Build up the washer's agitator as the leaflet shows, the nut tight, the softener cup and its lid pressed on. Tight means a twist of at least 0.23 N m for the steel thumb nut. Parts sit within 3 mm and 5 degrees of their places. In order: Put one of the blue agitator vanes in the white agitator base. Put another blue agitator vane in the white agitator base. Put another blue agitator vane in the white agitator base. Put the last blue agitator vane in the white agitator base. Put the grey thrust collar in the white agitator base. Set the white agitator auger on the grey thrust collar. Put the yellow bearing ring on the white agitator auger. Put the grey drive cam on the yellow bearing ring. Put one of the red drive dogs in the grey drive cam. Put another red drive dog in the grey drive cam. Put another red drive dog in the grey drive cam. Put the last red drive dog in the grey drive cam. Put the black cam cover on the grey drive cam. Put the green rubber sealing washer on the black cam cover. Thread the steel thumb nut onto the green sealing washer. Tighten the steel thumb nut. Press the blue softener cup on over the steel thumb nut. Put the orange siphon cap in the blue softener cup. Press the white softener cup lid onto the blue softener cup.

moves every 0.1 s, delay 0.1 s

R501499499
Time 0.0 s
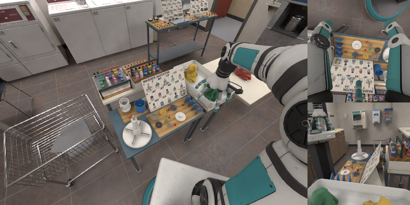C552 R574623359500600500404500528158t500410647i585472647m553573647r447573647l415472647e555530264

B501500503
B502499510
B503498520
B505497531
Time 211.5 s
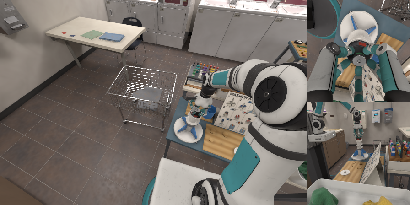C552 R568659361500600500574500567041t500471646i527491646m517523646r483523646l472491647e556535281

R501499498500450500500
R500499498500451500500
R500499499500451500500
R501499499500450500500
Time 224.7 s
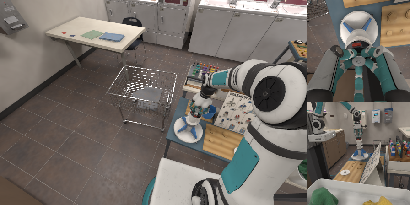C552 R568660361500600500512500401027t500478646i521494646m513517646r488518646l479493646e556535281

R501499499500459500500t500499500i500499500r499500500l499500500
R501499499500450500500t500497500i503499500m502502500r498502500l497499500
R501499498500449500500t500495500i505498500m504504500r496505500l495498500
R501500498500449500500t500495500r497505500
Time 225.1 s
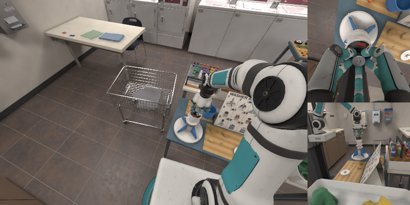C552 R568660361500600500560500420030t500477646i522493646m513519646r486519646l478493646e556535281

R500500498500449500500i504498501l496499501
R500499499500449500500t500498501
R501499499500449500500m501501501
R501499498500449501500
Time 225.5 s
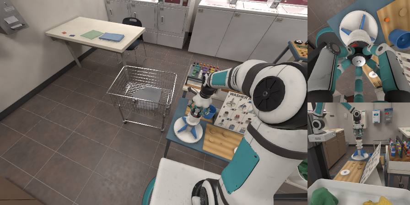C552 R568660361500600500600500496041t500472646i527491646m516522646r483523646l473491646e556535281

R501499498500449501500
R501499499500449500500
R501499499500449500500
R501499499500449500500
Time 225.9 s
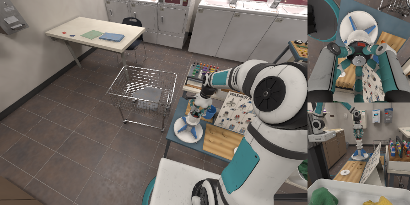C552 R568660361500600500573500568042t500471647i527491646m517523647r483524646l473491647e556535281

R501499500501450500500
R501499500500449500500
R501499499500449500500
R500500498500449500500
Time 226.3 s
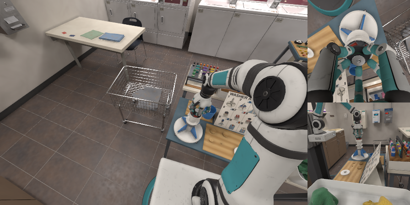C552 R568660361500600500513500599042t500471647i527491646m517523647r483524646l473491647e556535281

R500500498500449500500
R501499499500449500500
R501499499500449500500
R501499499500449500500m500500499
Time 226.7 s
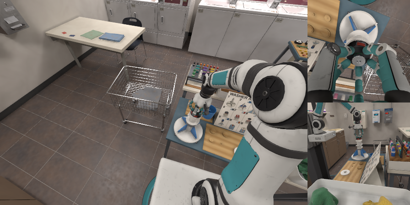C552 R568660361500600500439500579042t500471647i527491646m517524647r483524646l473491647e556535282

R501499499501449500500
R501499499501449500500
R500499498500451500500t500502500i499500500m499499500l501500500
R500499499500467500500t500505500i496501500m497497500r502497500l504501500
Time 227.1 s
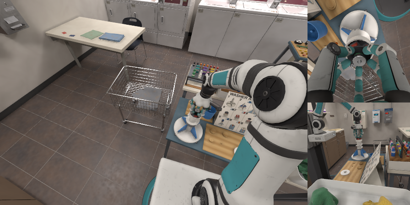C552 R568660362500600500400500503042t500471647i527491646m517523646r483524646l473491647e556535281

R501499499500487500500t500508500i493503500m495494500r504494500l508502500
Rt500506500i491503500m494492500r506492501l507502500
Rt500506500i495502500m497496500r502496500l505502500
Ri499500500m500499500r503496500l505502500
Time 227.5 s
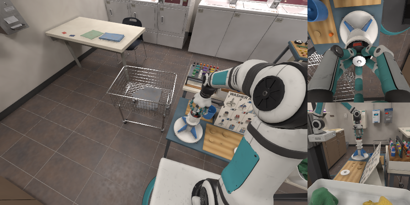C552 R568660362500600500402500482029t500478647i521493647m513519647r486519647l479493647e556535282

Rt500506497i491503496m495492496r505493496l508503496
Rt500512493i482506490m489484490r511485490l517505490
Rm489485490l515505490
Rt500510494i484506491m490486491r509487491l513505492
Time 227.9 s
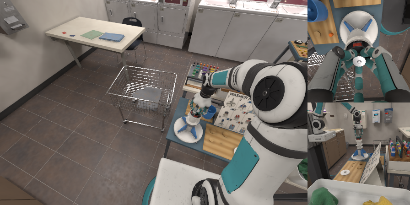C552 R568660361500600500402500483024t500481646i519493646m512517646r488517646l482494646e556535282

Rl513505492
Rt500511494i484507490m490485490r510486491l515506491
Rt500512493i482507489m489484489r511485490l516506490
Rt500513493i481508489l517506490
Rm488483489r511484489
Ri481508488m488483488l518507489
R500498499
hold
Rt500514492i480509487m488482487r512483488l519507488
Rt500513493i481509488m488483488r511484489l518507489
Rt500514492i480509487m488482487r512482488l519507488
R500498499501509500500t500517490i476510484m485478484r515479485l523509485
R500498499500529500500t500519488i473511481m484476481r516477482l525510482
R501497499500545500500
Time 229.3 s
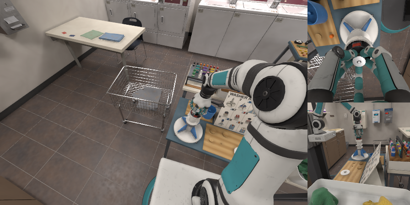C552 R568660361500600500400500494023t500481646i519493646m512517646r489516646l482494646e556535281

R501497499500552500500t500519489m484477482
R500497499500553500500i473512481m483476481
R500497499500552500500
R500497499501552500500
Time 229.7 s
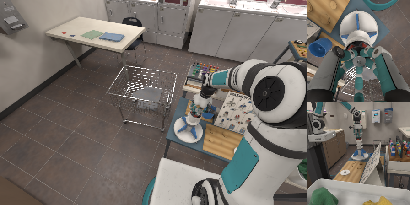C552 R568660361500600500432500574023t500481646i518493646m512516646r489517646l482494646e556535281

R500497499501552500500
R500497499500552500500
R500497499500552500500i474514481m483477482r514476482l525508483
R500497499500552500500
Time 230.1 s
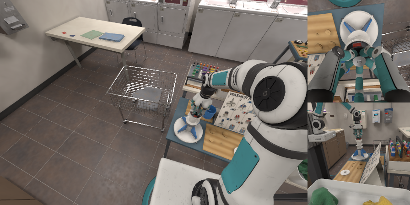C552 R568660361500600500495500600023t500481646i518492646m513516646r490517646l482495646e556535281

R500498499500553500500
R500498500501553500500i475515481m482478481r513475482l525506483
R500497500501552500500
R501497500500553501500
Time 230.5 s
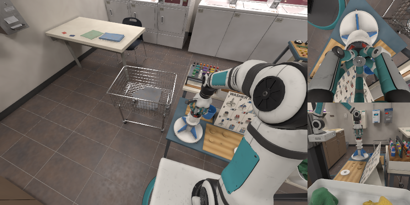C552 R568660361500600500569500573023t500481646i518492646m513516646r490517646l482495646e556535281

R501497500500553501500i475516481m481478482r513475482l526506483
R501497499500553500500
R501497499500543500500
R501497499500526500500
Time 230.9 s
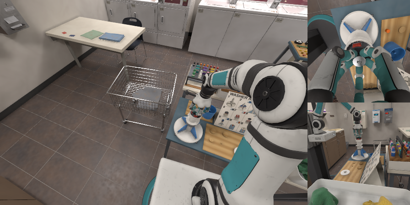C552 R568660361500600500600500497023t500481646i518492646m512516646r490517646l482494646e556535281

R501497499501516500500i476517481r512475482
R501497499501512500500
R501497499500510500500
R501497499500507500500
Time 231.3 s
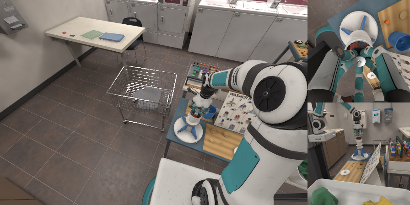C552 R568660361500600501598500479023t500481646i519493646m512516646r489517646l482494646e556535281

R501497499500505500500
R501497499500504500500
R501497499500504500500i474510482m481479482l526506483
R501497499500505500500t501519488i474507483
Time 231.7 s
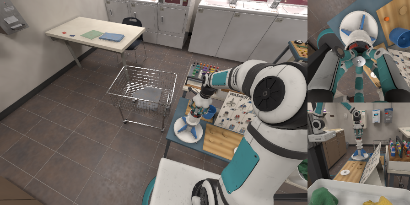C552 R568660361500600500596500472023t500481646i520499645m512516646r489517646l482494646e556535281

R501497499500505500500
R501497499500505500500t501519489i474506483m481480482r512475483
R501497499500505500500
R501497499500504500500t501520488i473505483m480480482l526507483
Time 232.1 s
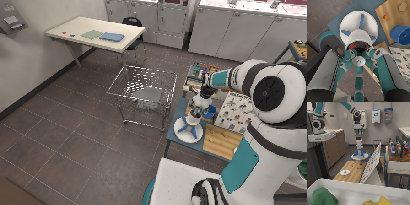C552 R568660361500600500594500466023t500481646i520498645m512516646r489517646l482494646e556535281

R501497499500504500500
R501497499500505500500
R501497499501505500500t501520488i473504483
R501497499501505500500
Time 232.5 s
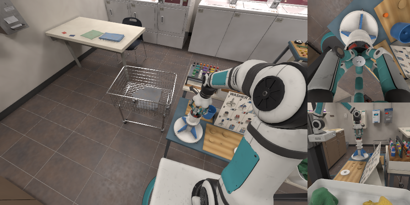C552 R568660361500600500592500461023t500481646i519498646m512515646r489517646l482494646e556535281

R501497499500505500500
R501497499500505500500
R501497499500504500500t501520488i473503483m479481482
R501497499500505500500
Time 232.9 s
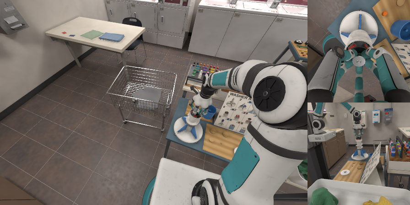C552 R568660361500600500590500456023t500481646i519497646m512515646r489517646l482495646e556535281

R501497499500507500500
R501497499500509500500
R501497499500511500500
R501497499500512500500t501520488i473502483m479482482r511475483l527505482
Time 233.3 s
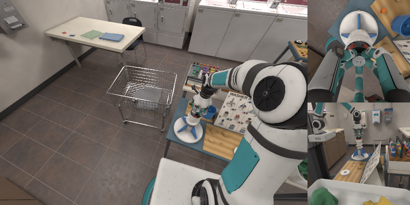C552 R568660361500600500585500447023t500481646i519496646m512515646r489517646l481495646e556535281

R501497499500513500500
R501497499500513500500
R501497499500510500500
R501497499500507500500t501521487i473503483m478483482r512475482
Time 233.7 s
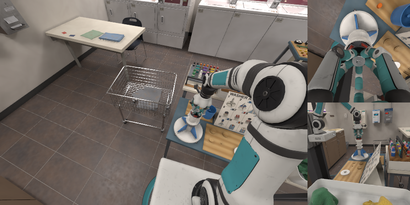C552 R568660361500600500574500433023t500480646i518495646m512515646r488516646l481496646e556535281

R501497499500505500500t501521487i473504483m477483482r514476482l529502481
R500497498500505500500
R500497498500505500500
R500497498500504500500t501521488m476485483l530500481
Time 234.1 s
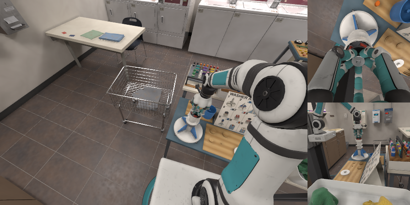C552 R568660361500600500568500427023t500480646i517493645m512514645r488516646l480497646e556535281

R500497498500506500500t501521487i475506484l531499481
R500497498500509500500
R500498498500509500500
R500498498500507500500t501521487i476508484m475487483r512476483l531497481
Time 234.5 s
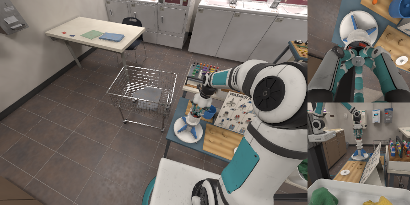C552 R568660361500600500561500421022t500480646i517492645m513514645r489516646l480497646e556535281

R500498499500506500500
R500498499500505500500t501521487i476510484m474487483r511475483l531495480
R500498499500505500500
R500498499501505500500t501521487i476512484m481484484r510475483l532494480
